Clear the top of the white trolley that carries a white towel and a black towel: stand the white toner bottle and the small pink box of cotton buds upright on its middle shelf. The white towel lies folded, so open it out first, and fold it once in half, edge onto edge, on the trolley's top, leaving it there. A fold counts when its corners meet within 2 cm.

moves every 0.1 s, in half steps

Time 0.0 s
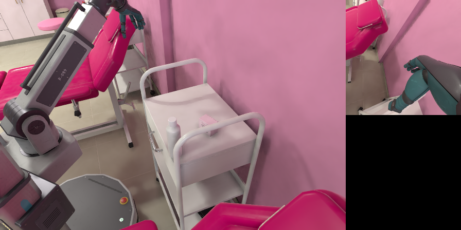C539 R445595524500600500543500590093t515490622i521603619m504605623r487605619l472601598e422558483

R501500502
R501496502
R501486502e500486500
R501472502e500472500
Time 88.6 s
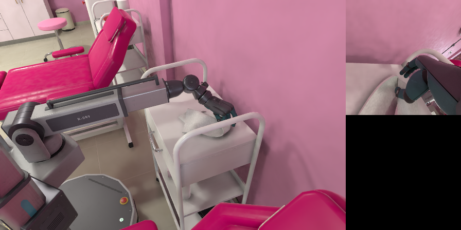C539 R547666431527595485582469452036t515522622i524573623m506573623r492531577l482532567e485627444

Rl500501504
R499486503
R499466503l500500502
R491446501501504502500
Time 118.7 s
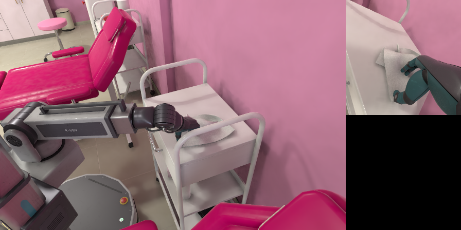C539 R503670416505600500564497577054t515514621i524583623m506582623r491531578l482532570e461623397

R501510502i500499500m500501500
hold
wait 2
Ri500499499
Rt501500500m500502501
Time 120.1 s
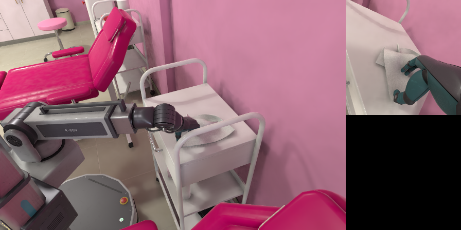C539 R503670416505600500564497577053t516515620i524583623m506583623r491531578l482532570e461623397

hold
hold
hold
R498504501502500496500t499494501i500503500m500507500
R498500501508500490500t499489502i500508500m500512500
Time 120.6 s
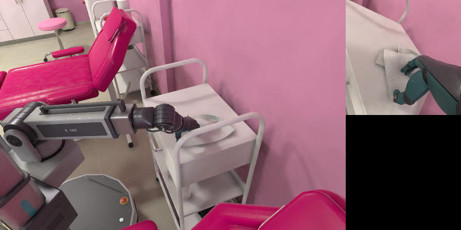C539 R503669416505600500564496577053t516515620i524583623m506583623r491531578l482532570e460623396

R498498501511500488500t499488502i500509499m500513500
R502496503510500489500t500489501i499508498m500508499
R502500503507500493500t500491500i500503499m500499499
R503502505505500497500t500492500i500499500m500496500
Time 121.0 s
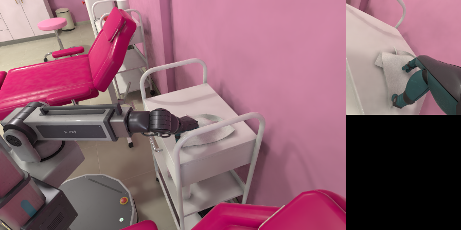C539 R503668416513599508564485576074t515505622i523593622m506595622r491531578l482532570e457625394

R503502505t501503501i500497501m500498501
R504504507500500500500t501513500i500493501m500495501r500499496l501500497
R504506507497500502500t501517499i500493501m500494500l502499496
R504506507493500504500m500495500r500499496
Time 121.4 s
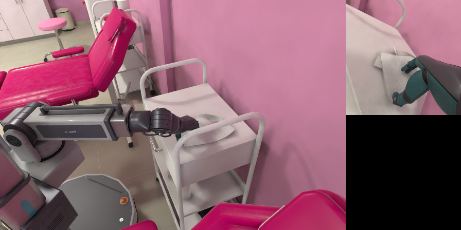C539 R503669417513599507564486576060t515513622i524586623m506589623r492531576l482532568e458625395

R502506503493500504500t501505500r500499496l502499496
R502506503493500504500t500499500r500499496l501499496
R502506503493500504500t500496501i500499500r500499496
R501506502494500506500r500499496l500500498
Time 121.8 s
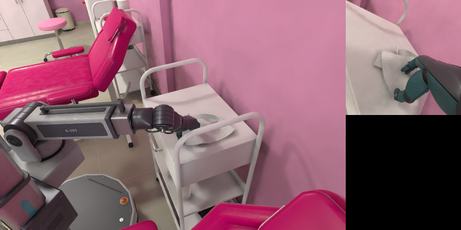C539 R504669417509600502564492576053t515518621i524585623m506587623r492529572l484530563e460624397

Rr500500497l500501500
Rt500497500i500498500r500501499l500501502
Rr500501501l500501504
Rt500497500r500501502l500501505
Rr500500502
Rr500500502l500501504
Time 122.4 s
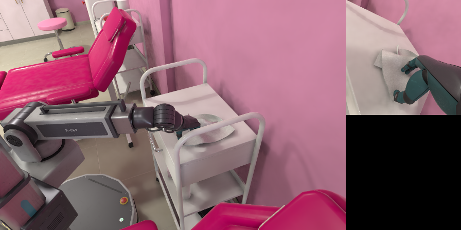C539 R504669417508600502564494576057t515514622i524586623m506588623r492530574l483532566e461623397

Rt500498500i500499500
Rr499500501
Rl500500502
R501504502
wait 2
Rt500502500i500497500m500499500
R500504500499500498500t501514498i500491500m500492499r500500498l501500499
Rt502528493i499483499m500484497r501499496l501500497
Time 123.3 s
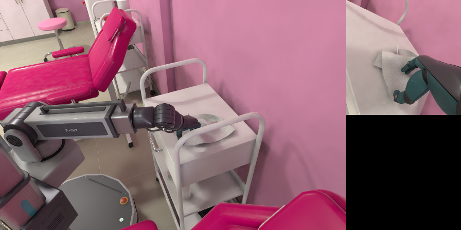C539 R504669417509600502564493576054t515516621i524585623m506586623r491531576l482532568e460623397

R498504501500498500500t504537487i498477498m499479495l502499496
Rt503528489i498479498m499483496r500499496l502500496
R500504500500500500500t502516494i499484497m500488497r500499496l502500496
Rt497475511i502505501m501507504r499502505l499502507
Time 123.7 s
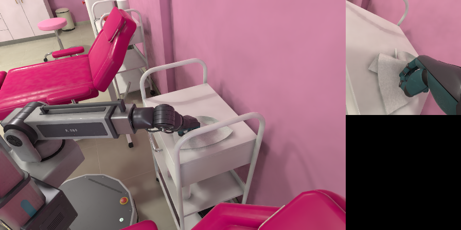C539 R504669417509600503563492577000t519551610i522564622m505566619r492530572l483531564e460623397

Rt496475512i502506502m501506505
Rt497482509i502502502m500503504
Rt499498502i501496500m500495501
R501500502500500500500t500505500i501496500m500496500l500500501
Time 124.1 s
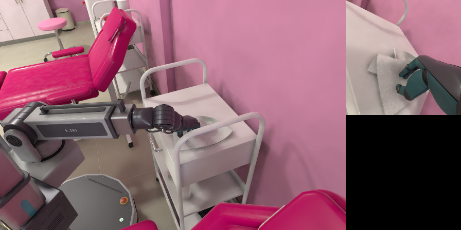C539 R504669417509600503564492577021t515531622i523564623m506568623r491532578l482532570e460623397

Ri500496499m500495500
Rt500503500m500495500
Rm500495500
Rt501510496i499496499m500495498r500499498l501500499
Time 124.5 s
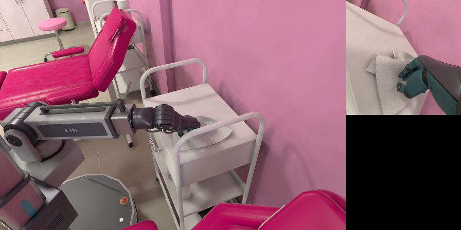C539 R504669417510599503564491577012t515535622i524561622m506562623r491532578l481532570e460623397

Rt503524489i498488497m499489494r500499496l501499496
Rt500498501i500503501m500499500r500500499l501500501
Rt499491504i501503501r500500501
Rt500497501i500502500m500501501r500500501l500501502
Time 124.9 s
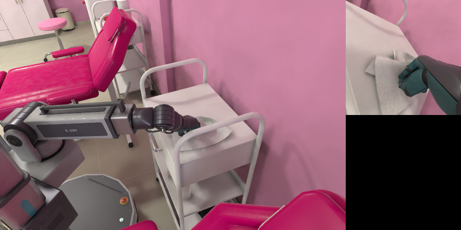C539 R504669417510599503564492577003t516540620i523559622m506558621r491531578l482532570e460623397

Rt499495501i501502500m500502501l500501501
Rt499497501m500502501
Rt499495502i501502501m500503502
hold
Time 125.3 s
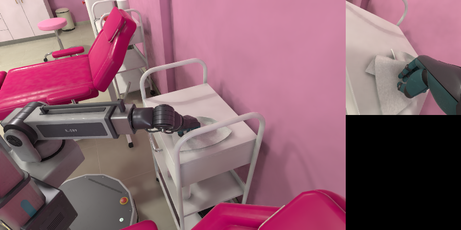C539 R504669417510599503564492577008t515536622i524560622m506559622r491531578l482532570e460623397

Rm500502501
Rm501502501
hold
R499500503t500499500i501503500m501503501
R502482503t500495500i501507501m500507501
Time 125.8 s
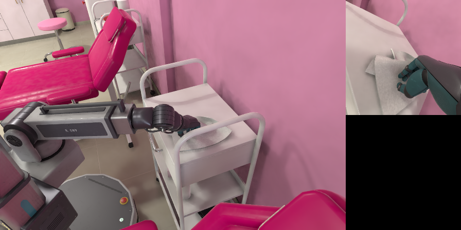C539 R504668417510599503564492577011t515535622i524561623m507561623r491531578l482532570e460623397

R505458504t500492500i500511501m500511500
R513440508498508501500t500489500i500514501m499511499
R522434512498518501500t500489500i499510500m500509499
R529454515499528503500t500489500i500508499m500508499
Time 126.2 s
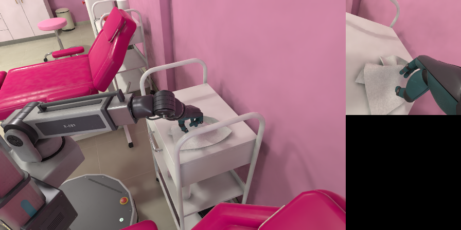C539 R507657418509600502569493572034t515525622i524574624m506573623r491531578l482532570e462614399

R534480516498534504500m500505500
R536494515498536504500
R537496516498538501500
R535496517498538501500
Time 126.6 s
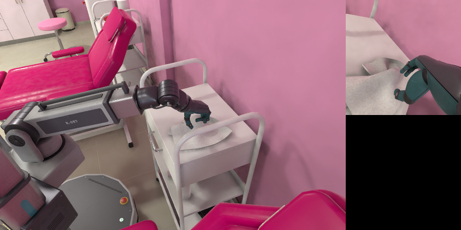C539 R515654421506600498587496549046t515517622i524578623m506578623r491531578l482532570e465610406

R535496517498538501500
R536496515498538501500
R536496515498538501500
R537498516498538501500
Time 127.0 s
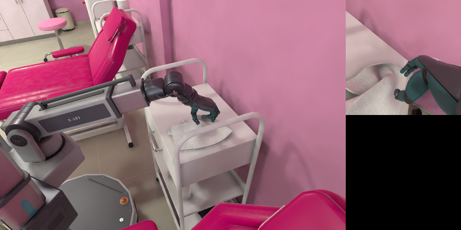C539 R522654424503600496597498526046t515517622i524578623m506578623r491531578l482532570e470609415

R538498514499538498500
R538498511499538498500
R539498508500538500500
R540498502501536502500
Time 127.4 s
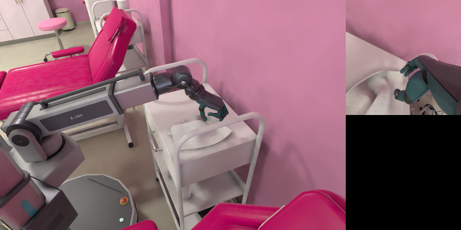C539 R531653426502600496600498494046t515517622i524578623m506578623r491531578l482532570e477608424

R537498495503534501500
R532498491503526501500
R525500491503518501500
R513500494500510500500
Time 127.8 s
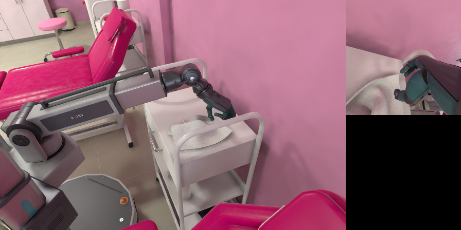C539 R537653423500600498597499477046t515517622i524578623m506578623r491531578l482532570e485608426

hold
hold
R502522499502492499500
R504544492504486499500
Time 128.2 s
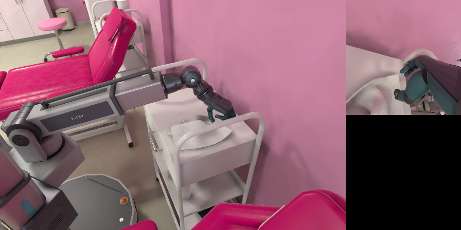C539 R538656423501600498598499480046t515517622i524578623m506578623r491531578l482532570e485609425

R506554491504484499500
R506552494503486498500
R502542496
R502534499502496499500
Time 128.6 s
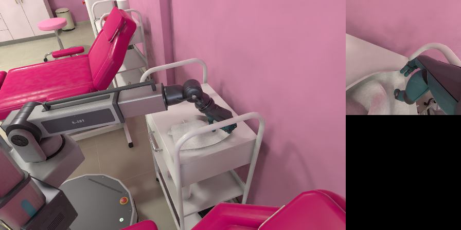C539 R539666421502600501599499488046t515517622i524578623m506578623r491531578l482532570e485618420

R504528502
R503524501
R501512502
hold
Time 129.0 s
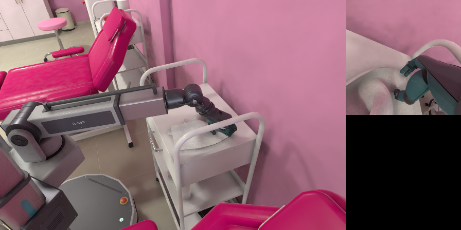C539 R539670421502600501599499488046t515517622i524578623m506578623r491531578l482532570e486622420

hold
hold
hold
hold
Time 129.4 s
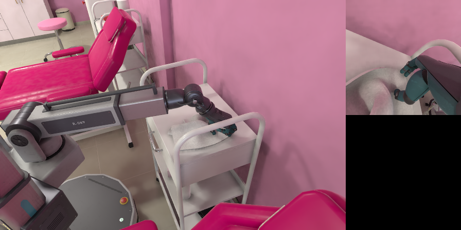C539 R539670421501600501599499488046t515517622i524578623m506578623r491531578l482532570e486622420

hold
Rm500501500
hold
R498504504
R496504505
R494506506t501499501
R496510505
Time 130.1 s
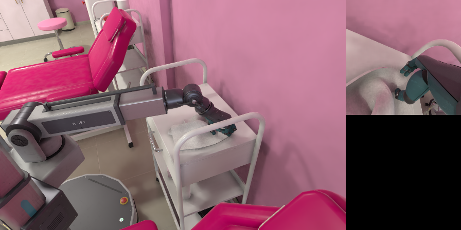C539 R539670422502600501599499488044t514520621i524578623m506579623r491531578l482532570e485622420

Rt502497501
R499510503t502496501m500499500
Rt502495501
Rt503495501
Rt503494501
Rt502500501i500497500m500497500
R499510503498500501500t501502501i500495500m500495500
R499510503499500503500
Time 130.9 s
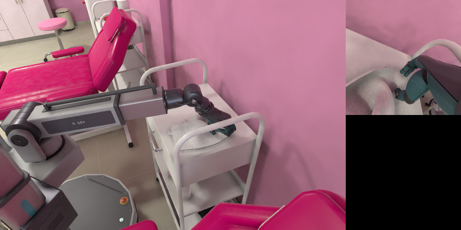C539 R538670422501600501599499488041t514520621i524576623m506577623r491531578l482532570e485622420

Rt501503500i500496500m500495500
Ri500496500m500495500
Rt501503500i500496500
Ri500496500m500496500
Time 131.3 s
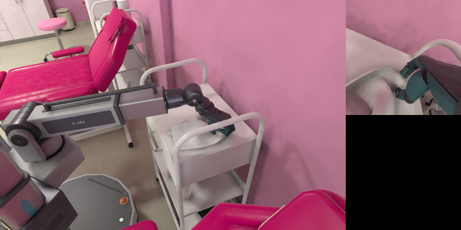C539 R538670422500600501599500488035t514521621i524572623m506572623r491531578l482532570e486622420

Rt501503500i500496500m500496500
Ri500496500m500496500
Rt501504500i500496500m500496500
Ri500496500m500496501
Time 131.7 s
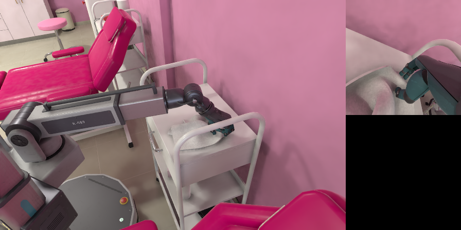C539 R538670422500600501599500488029t514523621i524567623m506566622r491531578l482532570e486622420

Ri500495500
Rt501504501i500495500m500496501
Ri500495499m500495500
Rt501504500i500496499m500495500
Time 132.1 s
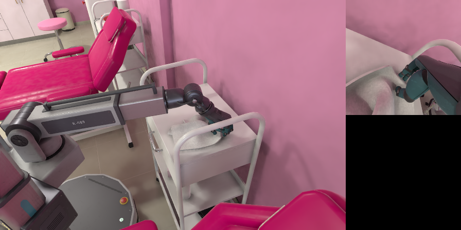C539 R538670422500600501599500488021t514525622i524561623m506561623r491531578l482532570e486622420

Rt501505500i500496499m500495500
Rt501505500i500499500m500496500
Rt500505500i500501500m500496500
Rt500505500i500501500m500496500
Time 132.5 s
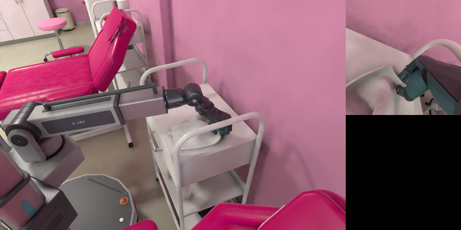C539 R538670422500600501599500488013t515528622i524558622m506555622r491531578l482532570e486622420

Rt500505500m500496500
Rt500505500m500496500
Rt500500501i500501501m500496501
Rm500496500
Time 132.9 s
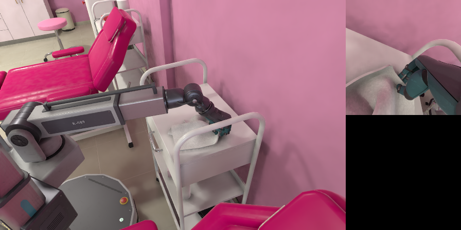C539 R538670422500600501599500488009t514531622i524559622m506551623r491531578l482532570e486622420

hold
Ri500498500m500500499
Ri500495499
R499508503i500495499
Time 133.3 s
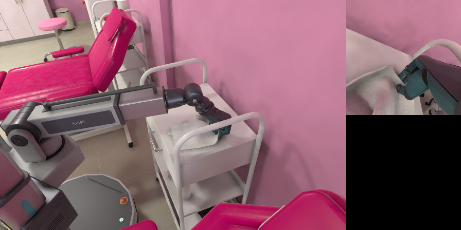C539 R538670422500600501599500488008t515531622i524557622m507550623r491531578l482532570e486622420

Ri500495499
R501506502i500495498
R501504502i500495498m500500501
Ri499495498
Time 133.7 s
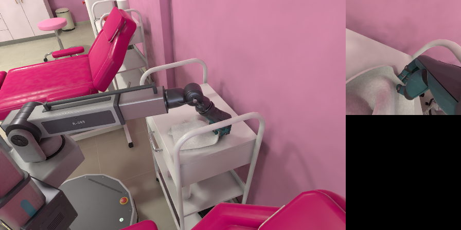C539 R539670422500600501599500488006t514530622i525552620m507550623r491531578l482532570e486622420

R499502503t501508498i499498499m499498499
R498500501t502516496i498495499m499494497r500499496l501499497
R499492503t503522492i497492497m499491495l502499496
R499474506r500499496
R498456511t503521492i497492497m499489495r500499496l502500496
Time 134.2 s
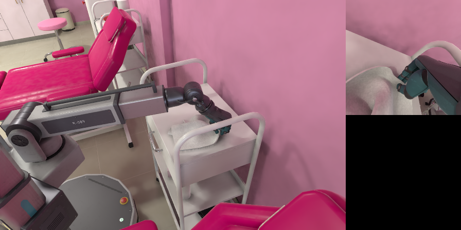C539 R538669422500600501599500488003t514533622i524551620m507551623r491531575l483531567e485620421

R496446512500502500500r500499496l501499496
R498438516500504500500r500499496l501499496
R499432520498506501500i499492497r500499496l501499496
R500426522498508501500r500499496l501500496
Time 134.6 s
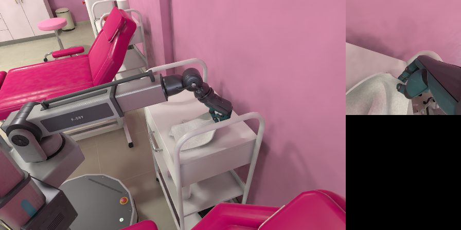C539 R538655425500600501599500486003t515532622i523549620m509551624r492529571l483530561e485609424

R501422523498512501500t503522492r500499496
R504420524498512501500t503523492m496487494r500499496
R505420523498510501500i497493497r500500496l500501498
R506420520500510500500r500500496
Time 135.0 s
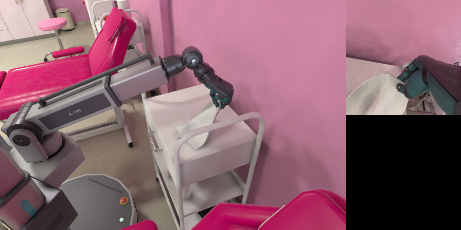C539 R539637429499600500597501478002t515533623i524549619m509551625r492528567l484531558e487594430

R508420519500510500500t503524491
R509420518497508499500i497492497r500500497
R509420518498508501500
R510420515500508500500
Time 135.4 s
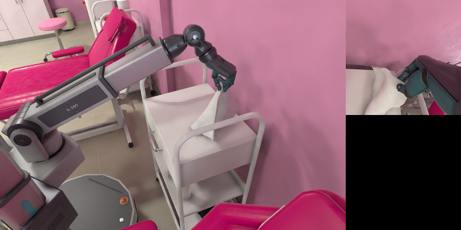C539 R540620433499600499596500471002t514533623i523549619m509552625r492528565l483531556e490579435

R513420513500508500500
R513422513500508500500
R513420513500508500500
R512428514500506500500
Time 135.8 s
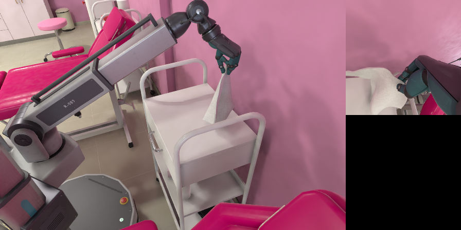C539 R543603435500600500594500465002t514533623i523549619m509552625r492528565l483531556e494563439

R509444511500504500500
R505464508
R503484505
hold
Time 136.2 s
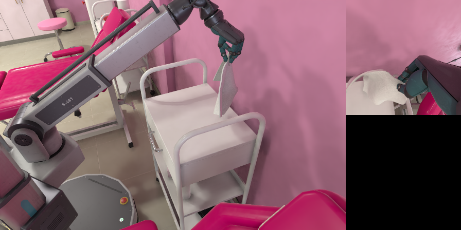C539 R545594437499600500593500463002t514533623i523549619m509552625r492528565l483531556e496556440

hold
hold
hold
hold
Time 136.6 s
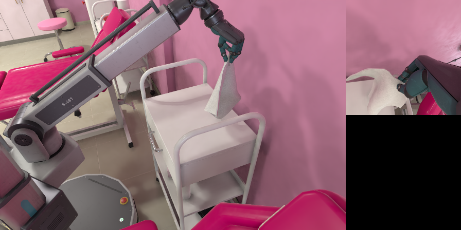C539 R545595436499600500593500463002t514533623i523549619m509552625r492528565l483531556e496556440

hold
R499498503500502500500
hold
hold
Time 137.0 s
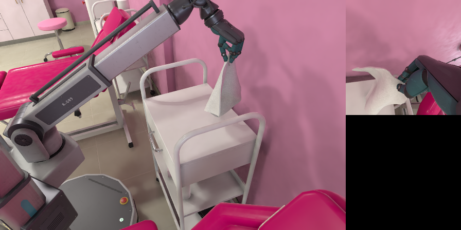C539 R545594436499600500593500463002t514533623i523549619m509552625r492528565l483531556e496556440

hold
hold
hold
hold
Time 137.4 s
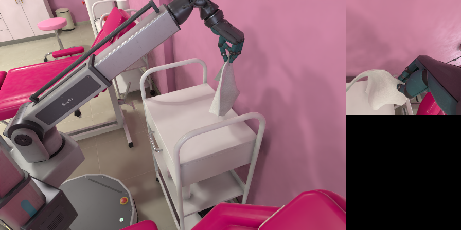C539 R545594436499600500593500463002t514533623i523549619m509552625r492528565l483531556e496556440

hold
hold
hold
hold
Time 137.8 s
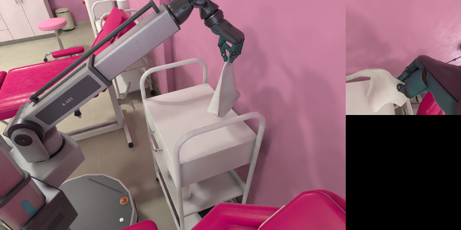C539 R545594436499600500593500463002t514533623i523549619m509552625r492528565l483531556e496556440

hold
hold
hold
hold
